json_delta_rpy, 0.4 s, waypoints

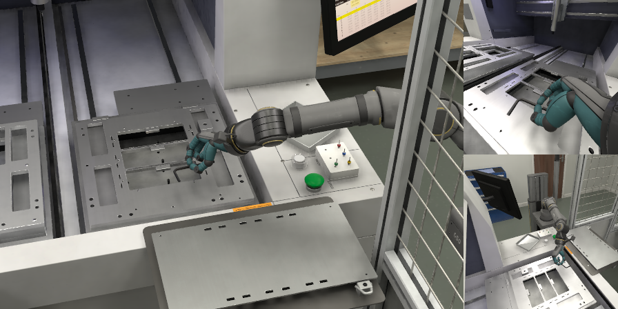R 728 -227 28, 62 11 -78, 17 -99 0, 0, tips 15 30 91, 16 44 92, 6 37 57. Camera 932 923 979, -20 -76 -62, -97 25 0

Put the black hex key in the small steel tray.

{"arm": {"position": {"x": -132.2, "y": -44.7, "z": 36.3}, "rotation": {"roll": 0.0, "pitch": 0.0, "yaw": -16.6}, "thumb": {"thumb_x": 1.0, "thumb_y": 4.0, "thumb_z": -2.0}, "index": {"index_x": 0.8, "index_y": -3.2, "index_z": -1.9}, "middle": {"middle_x": 0.0, "middle_y": 0.0, "middle_z": -1.0}}}
